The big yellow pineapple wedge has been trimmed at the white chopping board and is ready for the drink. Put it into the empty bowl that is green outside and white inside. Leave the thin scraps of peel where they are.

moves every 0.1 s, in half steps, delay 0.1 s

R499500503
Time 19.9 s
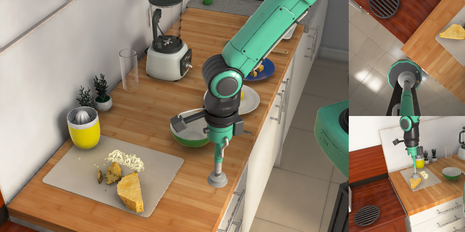C537 R516692438499600499462501593039e571567449

R489506512
R470518528
R449528543
R435536555
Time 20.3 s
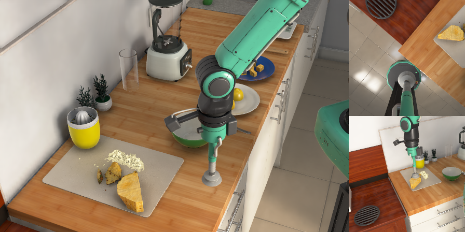C537 R512695441500600499462501593039e567569450

R428542562
R426544563
R426544563
R429542563
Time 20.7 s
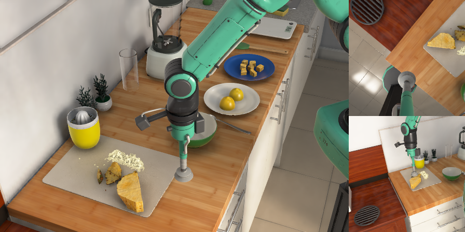C537 R495704454500600498462502593039e552577454

R430542562
R430544562
R429548563
R430550562
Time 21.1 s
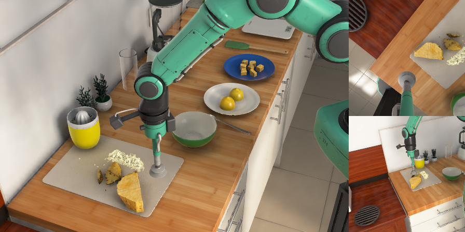C537 R479714468500600498462502593039e539590461

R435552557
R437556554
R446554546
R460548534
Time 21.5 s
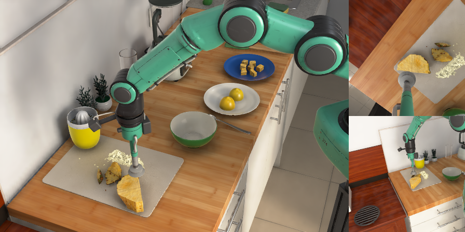C537 R465727480501600498462502593039e528609468

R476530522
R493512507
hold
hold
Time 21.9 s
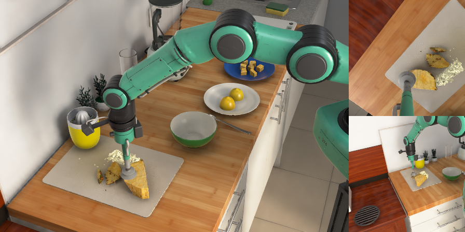C537 R460733484500600498462501593039e524620471

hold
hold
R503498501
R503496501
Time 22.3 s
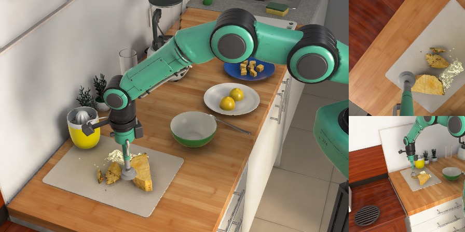C537 R460733484499600499462501593039e524620471

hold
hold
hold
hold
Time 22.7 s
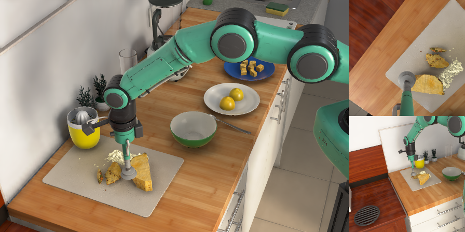C537 R460732484499600499462501593039e524619471

R504500502
R508504521
R512508542
R516516563
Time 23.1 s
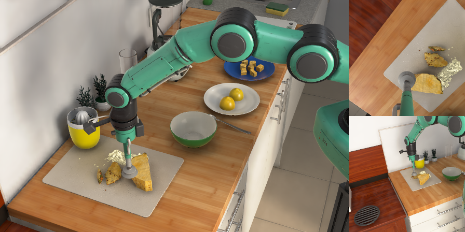C537 R461733487499600499462501593039e525620472

R518522574500500500460
R516532568
R511540552
R508538528
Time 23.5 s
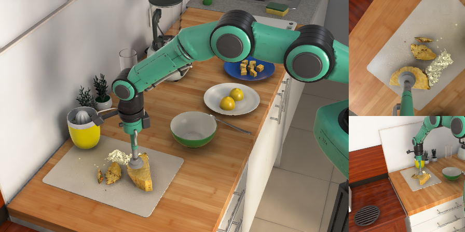C537 R464739502500600498462502593000e525625480

R504528507
R503518498
R502512499
R498510501
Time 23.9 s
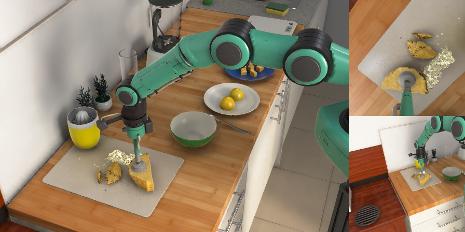C537 R465745504499600499462501593000e525631482

hold
hold
R496504500
R498488501
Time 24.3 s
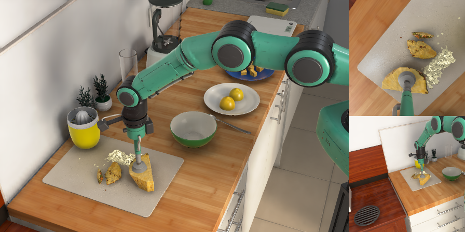C537 R465745504499600499462500593000e525632482

R498468501
R497442507
R504430510
R512436516
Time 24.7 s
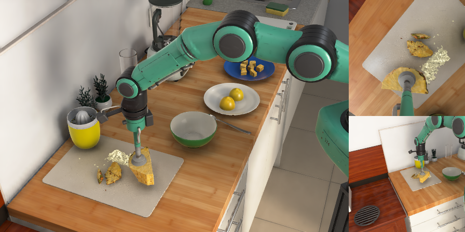C537 R465736504499600499462501593000e526626482

R517456520
R510478515
hold
hold
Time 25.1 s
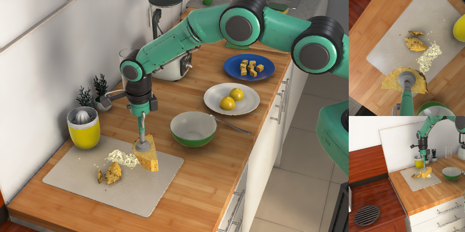C537 R469728507499600499462501593000e529617483

hold
hold
hold
R497502502
R493504504
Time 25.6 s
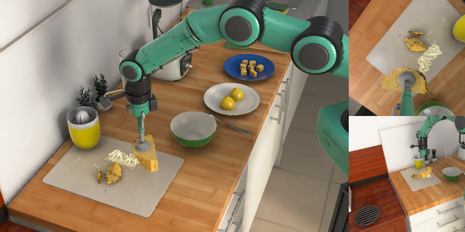C537 R468728507499600499462501593000e529617483

hold
hold
hold
R499498503500498500500
R511488514504488495500
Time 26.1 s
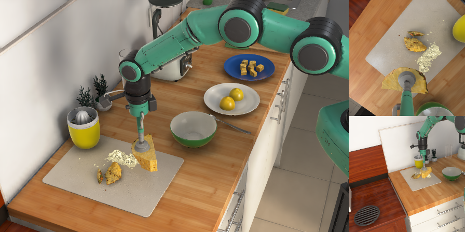C537 R468729508499600499462501593000e529618483

R525478529509476487500
R540472541513464483500
R549472547515458479500
R557478554517454478500
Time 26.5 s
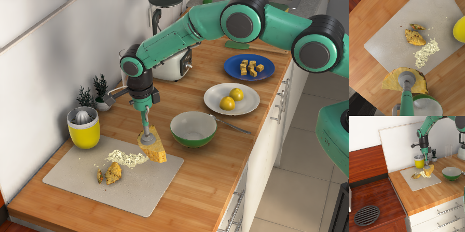C537 R475724515508599507443499582000e531613484

R559484557518452477500
R560492559518452477500
R561498561518452477500
R560506559518454477500
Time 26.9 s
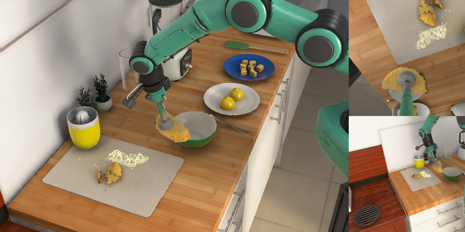C537 R487720526518596523420500560000e533609484

R556510555517456478500
R547512546513464483500
R536510534509472487500
R520506521505484492500
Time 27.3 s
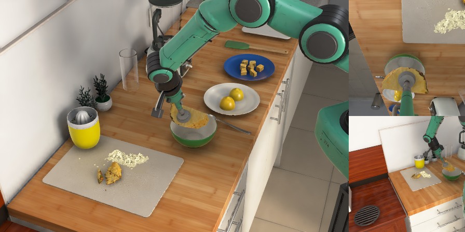C537 R499722537522589540406509532000e535606485

R508502509503496498500
hold
hold
hold
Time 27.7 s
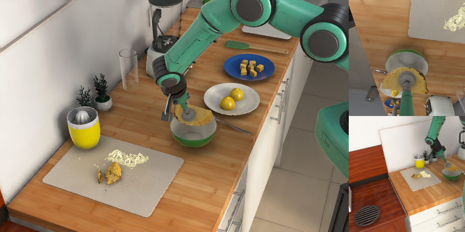C537 R502723540522587544404511525000e536606486

hold
R502498503
R503498505
hold
hold
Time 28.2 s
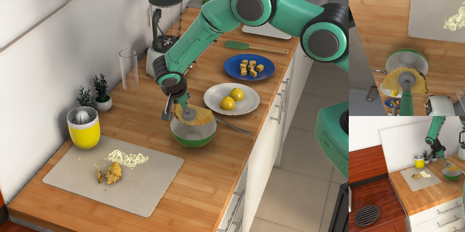C537 R502723540522587544404511526000e536606486

hold
R500522500
R497544499
R497556499
R498556501
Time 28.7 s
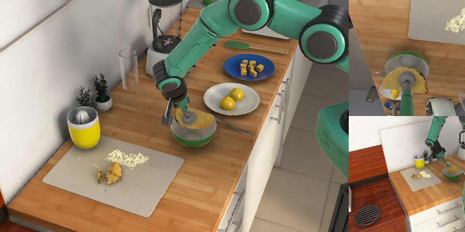C537 R502728539522587544404511526000e534610486

R501546502
R501530502
R501518502
R501512502
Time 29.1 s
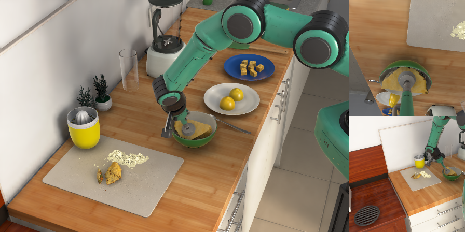C537 R502738539522587544404511526000e532617487

hold
R501502502
R499500503
hold
R499502503500500500530
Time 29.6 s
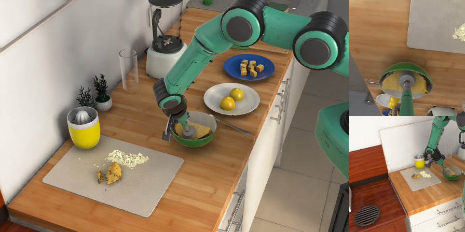C537 R502740539522587544404511526000e531619487

hold
hold
hold
R503494498
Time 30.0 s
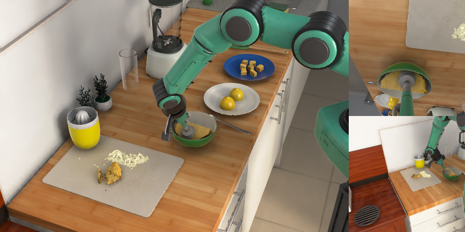C537 R502740540522587544404511526039e531619487

R501474490
R499454487
R495434484
R494422483
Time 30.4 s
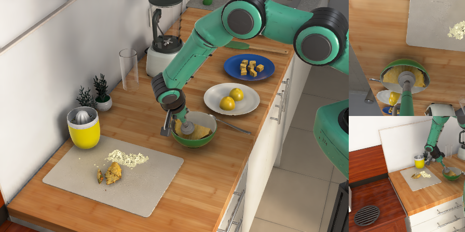C537 R501731537521587545404511526039e533611484

R493416481
R494418480
R494430483
R495444484
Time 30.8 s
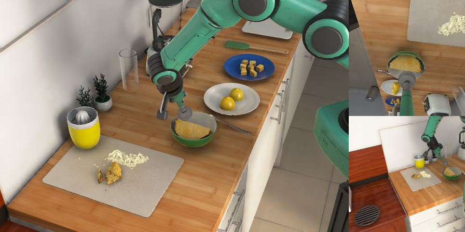C537 R499715534521587545404510526039e536602481

R499470491
hold
R501498502
hold
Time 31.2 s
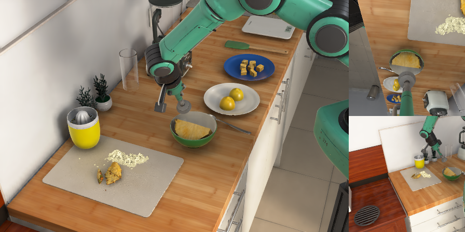C537 R499710532522587544404511526039e538597479

hold
hold
R502498499
R502498496
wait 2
